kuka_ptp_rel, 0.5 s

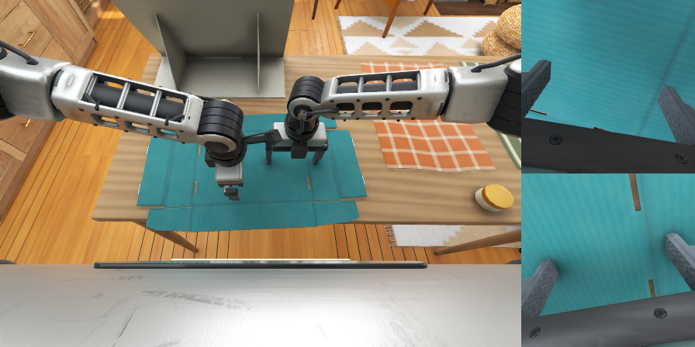R joints 70 26 -102 94 -110 71 -107, 400 -83 15, -1 0 -100, 0 -100 0, 110. L joints 74 26 -108 114 57 -75 8, 344 59 53, 16 0 -99, -99 -3 -16, 110. Torso joints 449. Base. Head 0 63. Camera 100 0 522, 46 0 -89, 0 -100 0

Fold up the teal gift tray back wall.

R: PTP_REL {A1 -0.10, A2 -0.07, A3 -0.04, A4 -0.17, A5 -0.05, A6 -0.10, A7 -0.05}
L: PTP_REL {A1 -5.28, A2 -2.77, A3 -6.53, A4 11.23, A5 -15.29, A6 -7.73, A7 17.61}
SET_torso({t1 1.0})
